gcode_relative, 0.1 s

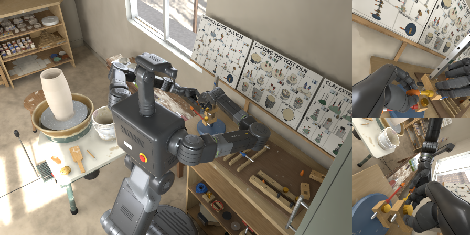R 468 51 192, 45 -2 -89, 2 100 -1, 18, tips 14 30 124, 24 64 126, 6 62 125, -10 40 59, -21 40 53. L 491 142 162, -23 -90 -36, -97 25 0, 8, tips 15 -35 124, 23 -59 125, 6 -57 126, -10 -43 56, -22 -41 51. Base. Camera -613 -739 1315, 54 51 -67, 69 -72 0

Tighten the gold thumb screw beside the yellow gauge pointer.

T1 G91 G1 X0.2 Y0.5 Z0.2 A0.2 B0.0 C-8.6 S2.7
T2 G91 G1 X0.0 Y0.0 Z0.0 A0.0 B0.0 C0.0 S0.0
